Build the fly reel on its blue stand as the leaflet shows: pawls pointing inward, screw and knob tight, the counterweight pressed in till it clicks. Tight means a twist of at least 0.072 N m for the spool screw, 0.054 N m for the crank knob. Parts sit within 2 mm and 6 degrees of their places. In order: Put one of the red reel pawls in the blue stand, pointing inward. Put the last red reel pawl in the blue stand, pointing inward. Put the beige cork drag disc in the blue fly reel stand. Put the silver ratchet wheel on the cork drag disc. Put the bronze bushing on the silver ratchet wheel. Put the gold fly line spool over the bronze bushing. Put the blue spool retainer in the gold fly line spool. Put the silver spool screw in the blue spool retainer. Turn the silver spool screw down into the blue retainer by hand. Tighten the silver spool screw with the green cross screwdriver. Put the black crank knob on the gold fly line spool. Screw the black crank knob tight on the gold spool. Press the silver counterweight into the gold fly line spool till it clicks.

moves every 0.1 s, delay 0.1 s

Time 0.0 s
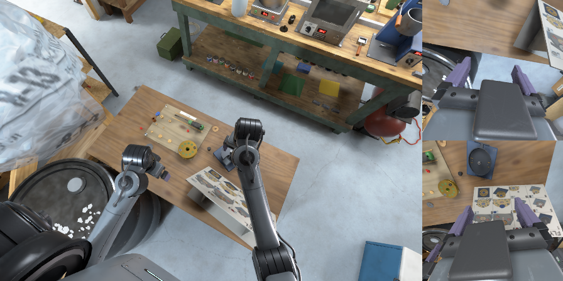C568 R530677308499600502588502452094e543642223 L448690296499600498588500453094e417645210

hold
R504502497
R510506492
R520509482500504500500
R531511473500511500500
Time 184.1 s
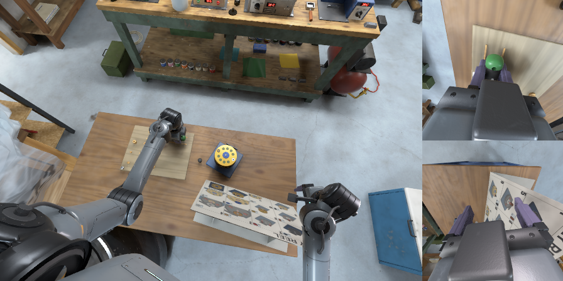C567 R582678260501600502504502400094e563646179 L462718344497600501486500401032e435646259

L501505500
hold
L500501500
hold
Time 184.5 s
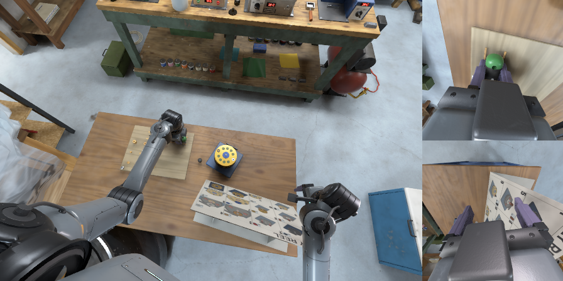C567 R582678260501600502504502400094e563646179 L462720344498600501486500401032e435646259

hold
L500501500500500499515
L500501500500500499512
hold
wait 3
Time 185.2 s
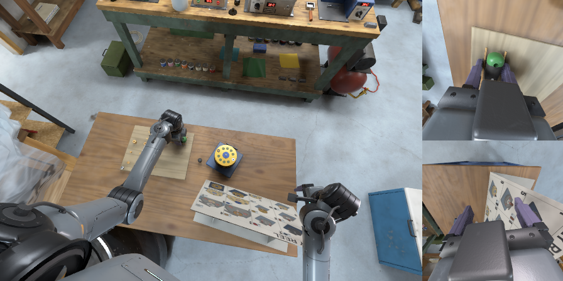C567 R582678260501600502504502400094e563646179 L462721344498600501486501401044e435646259

L501498500
L501489500
L500479500
L502475498500499500500
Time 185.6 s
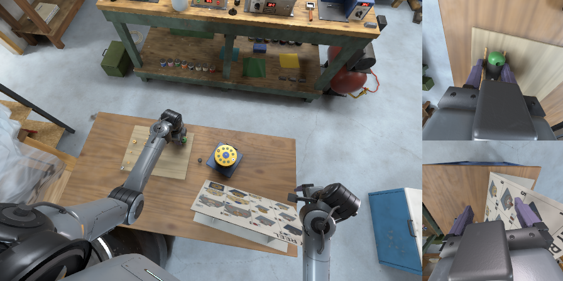C567 R582678260501600502504502400094e563646179 L462719344499600501486501401044e435646259

L506476494500497500500
L514482485499492500500
L523489475499487500500
L531496467500483500500
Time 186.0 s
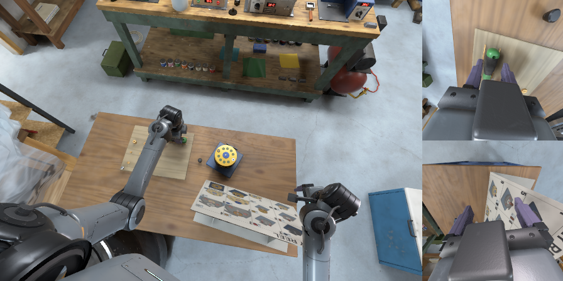C567 R582678260501600502504502400094e563646179 L465709341499600500492500400044e437647254

L536500462500481500500
L538503461500480500500
L537505464500480500500
L529508471499484500500
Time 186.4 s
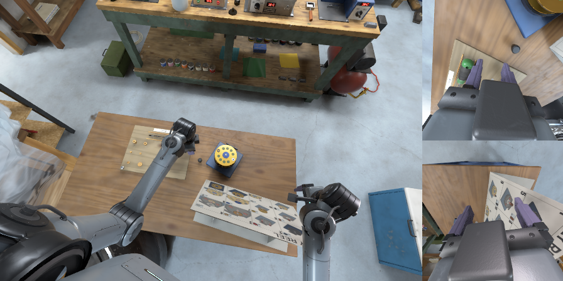C567 R582678260501600501504501400094e563646179 L480708326499600501520501402044e435648245

L520510479499490500500
L511511489500495500500
L504510496
L500506500
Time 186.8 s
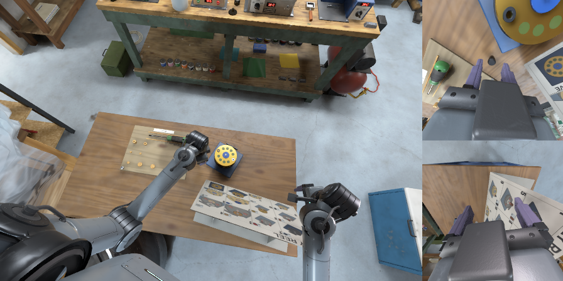C567 R582678260501600502504501400094e563646179 L490712316498600500537501407044e434648243

L500504501
L500502500
hold
hold
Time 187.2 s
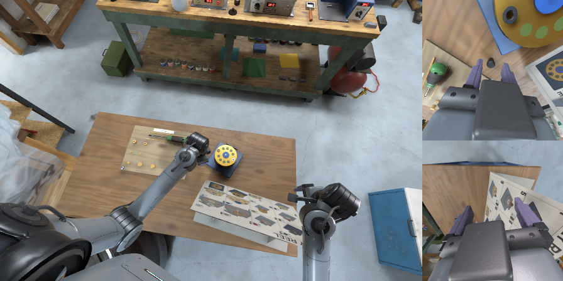C567 R582678260501600502504502400094e563646179 L490714316498600500537501407044e435648243

hold
L499501500500497500500
L498502501500493500500
L497502501500490500500
L497502501500489499500
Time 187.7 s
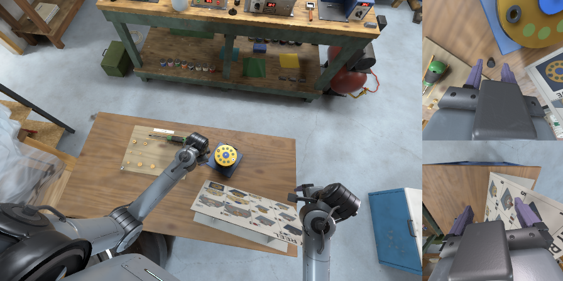C567 R582678260501600502504502400094e563646179 L489714316498600500542500409044e435648243

L498503500500491500500
L499504500500496500500
L500504501500499500500
L500505500
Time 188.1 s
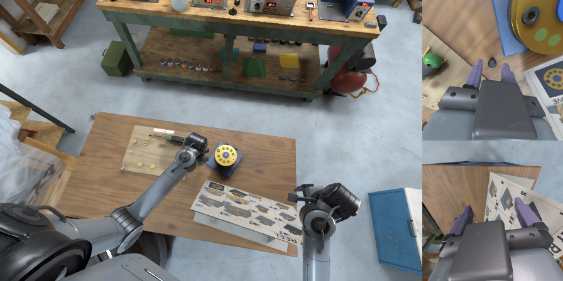C567 R582678260501600502504502400094e563646179 L488716317499600500552500415044e435648242

L500505500
L500505500
L500505500
L500505500
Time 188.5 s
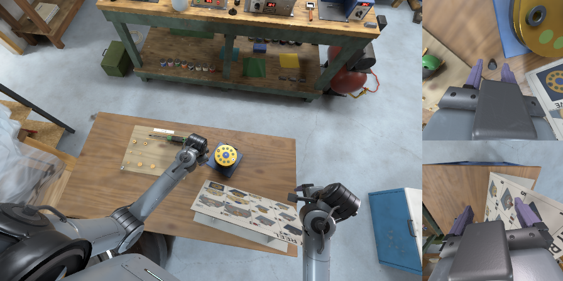C567 R582678260501600502504502400094e563646179 L488718317499600499552500415044e436648242

L500504501
L500504501
L500504500
hold
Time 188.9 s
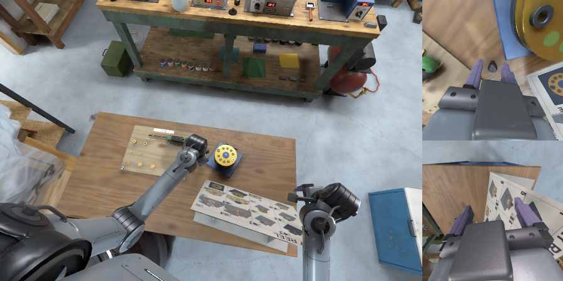C567 R582678260501600502504502400094e563646179 L488720317499600499552500415044e436648243

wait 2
L500500500500500500460
L500500500500500500460
L500500500500500500460
L500500500500500500460
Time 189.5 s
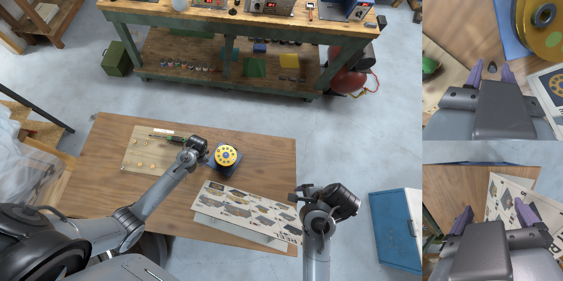C567 R582678260501600502504502400094e563646179 L488720317499600499552500415040e436648242

hold
hold
L500495500
L500487500500499500500
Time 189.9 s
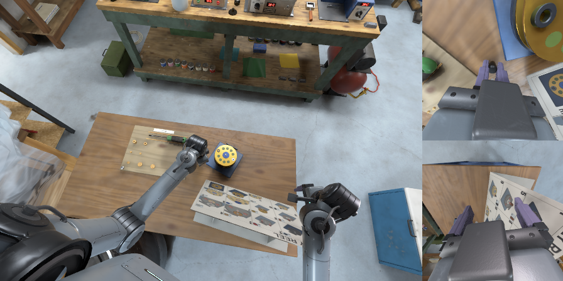C567 R582678260501600502504502400094e563646179 L488720317499600499552500415020e436648242

L501479500500491500500
L503474501500478500500
L506473501500469500500
L509475500500466500500
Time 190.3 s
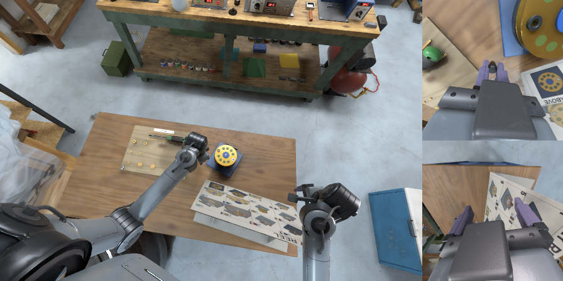C567 R582678260501600502504502400094e563646179 L488712317499600500566500425020e435648243

L513478499499465500500
L516479499499464500500
L519482499500464500500
L520486498500464500500e507496524
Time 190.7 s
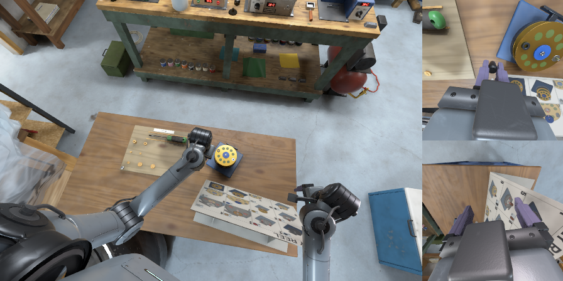C567 R582678260501600502504502400094e563646179 L493702317500600499595500469020e435648248

L522489498500464500500e511496524
L524492499500464500500
L524494498499464500500
L526494498499464500500
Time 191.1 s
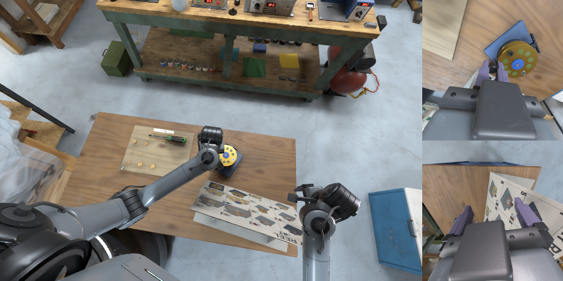C567 R582678260501600502504502400094e563646179 L502697316500600499597500524020e439646258

L526494498500464500500
L525495498500464500500
L524496498500464500500
L525496498500464500500
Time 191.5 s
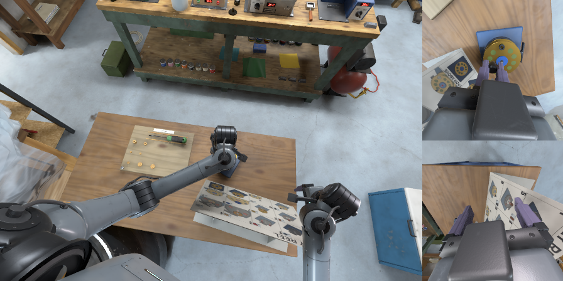C567 R582678260501600502504502400094e563646179 L512694314501600499569500572020e448643265

L524499498500468500500e524493501
L522503498500476500500e524494494
L516506498500485500500e519496492
L509507499501493500500e511499491
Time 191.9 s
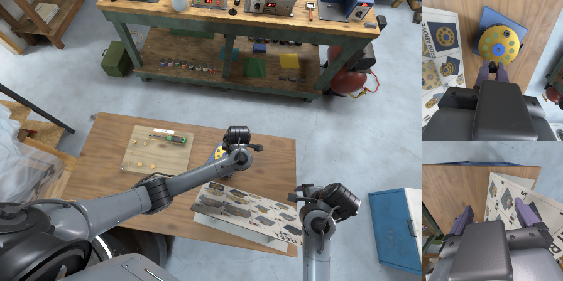C567 R582678260501600502504502400094e563646179 L523694313501600499529501596020e460640265

L503506500
L500504499
L500502500
hold
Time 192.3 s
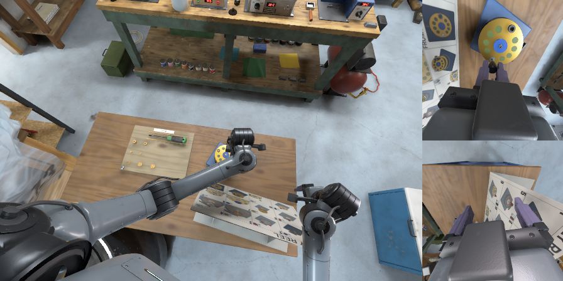C567 R582678260501600502504502400094e563646179 L525696312501600500523500597020e463640263

hold
hold
L500501500
hold
L500502500
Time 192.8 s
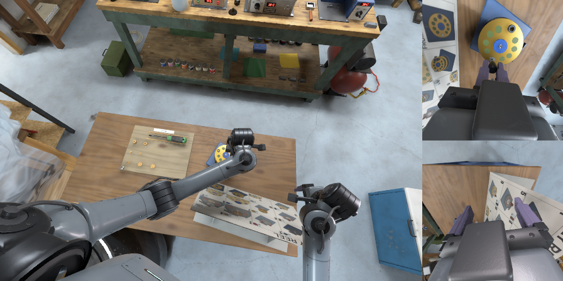C567 R582678260501600502504502400094e563646179 L525697312501600500523500597020e463640262

L500503500
L500504500
L500503500
L500502501
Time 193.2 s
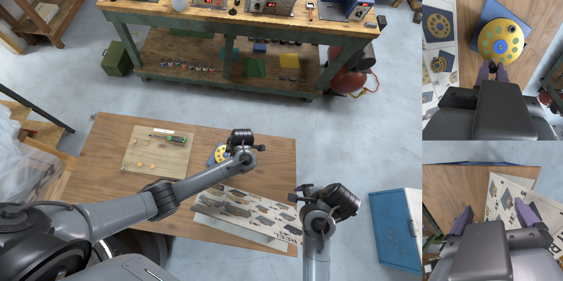C567 R582678260501600502504502400094e563646179 L525698312501600500523500597020e464640261

L500502501
L501502500
L501503500e498501497
L500503500e497502497
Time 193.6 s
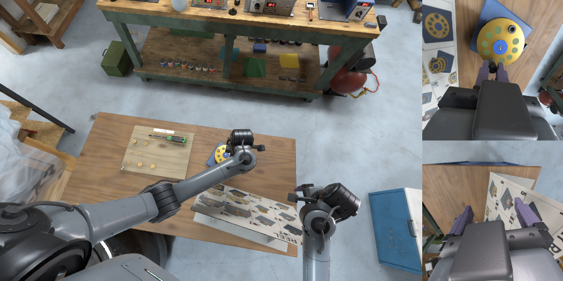C567 R582678260501600502504502400094e563646179 L525699313501600500523500597020e464639261

L499503500e498502497
L500502500e498502497
L500501500
hold
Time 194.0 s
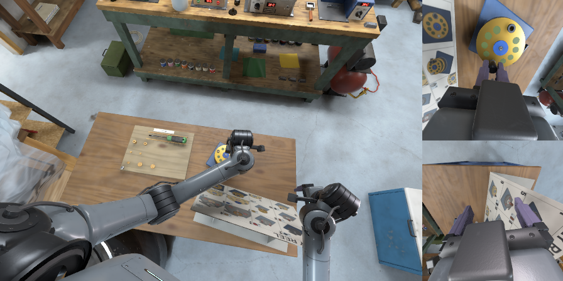C567 R582678260501600502504502400094e562646179 L525700313501600500523500597020e463640260

hold
L500501500500522500500
L500501500500544500500
L499501500499552500500
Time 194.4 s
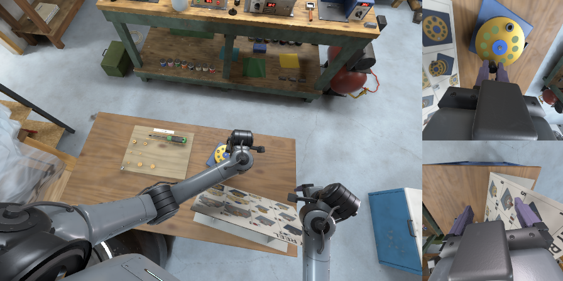C567 R582679260501600502504502400094e562646179 L525700313501600500536500593020e462641260

L499501500499554500500
L499501500500553500500
L499501499500553500500
L499501499499553500500
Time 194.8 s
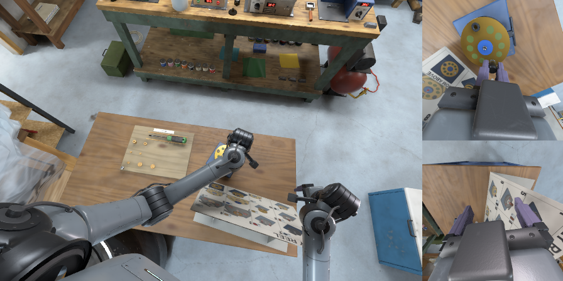C567 R582679260501600502504502400094e562646179 L526700314500600499592501539020e457643258

L499501500499553500500
L499501500500553500500
L499501500500553500500
L499501500500552500500
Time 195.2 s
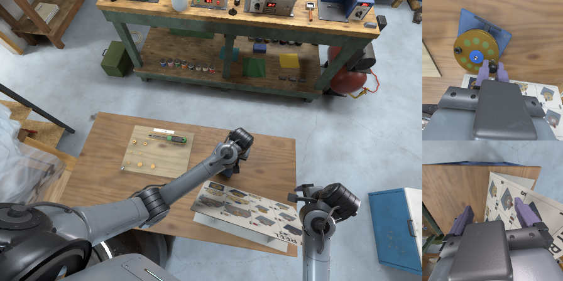C567 R582679260501600502504502400094e562646179 L527700314499600499591501459020e455644257

L500501501500552500500
L500501501500553500500
L500501501500553500500
L500500500500553500500
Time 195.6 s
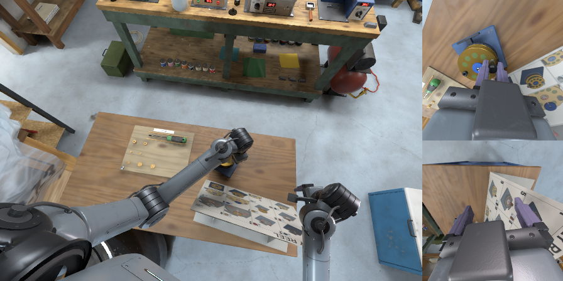C567 R582679260501600502504502400094e562646179 L528700314498600500534500406020e455644258

L500500500500552500500
L500500500500552500500
L500501501500553501500
L500501501500553501500
